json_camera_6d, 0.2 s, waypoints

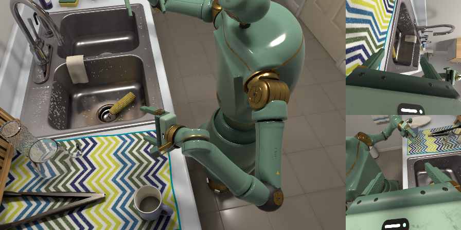R -92 -372 888, 23 97 -5, -96 22 -18, 110. L -87 29 805, -72 -23 66, -6 -92 -39, 96. Camera 976, 0 -58 -82
{"right": {"position": [-0.092, -0.372, 0.888], "rotation": [0.163, -0.088, -0.983, -0.959, 0.219, -0.178], "gripper": 0.110}, "left": {"position": [-0.087, 0.029, 0.805], "rotation": [-0.695, 0.318, -0.645, -0.061, -0.920, -0.387], "gripper": 0.096}}

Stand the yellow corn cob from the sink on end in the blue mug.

{"right": {"position": [-0.092, -0.372, 0.888], "rotation": [0.163, -0.089, -0.983, -0.959, 0.219, -0.179], "gripper": 0.110}, "left": {"position": [-0.113, -0.004, 0.840], "rotation": [-0.674, 0.394, -0.626, -0.164, -0.905, -0.393], "gripper": 0.091}}
